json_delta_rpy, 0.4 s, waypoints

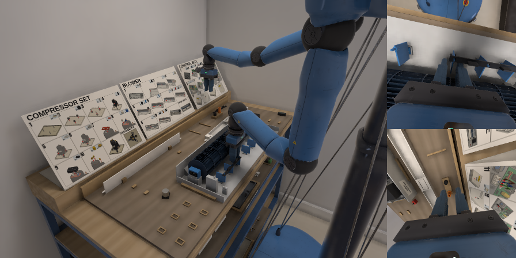R 718 -304 206, -1 0 -100, 100 -9 -1, 22. L 358 72 56, 0 0 -100, 1 100 0, 24. Base. Camera -1 909 666, 50 -73 -46, -83 -56 -2

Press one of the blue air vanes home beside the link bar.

{"right": {"position": {"x": 0.0, "y": 0.1, "z": 0.1}}, "left": {"position": {"x": -0.1, "y": 6.9, "z": 26.1}}, "base": {"forward": 0.0, "left": -0.1, "turn_left": 0.0}}
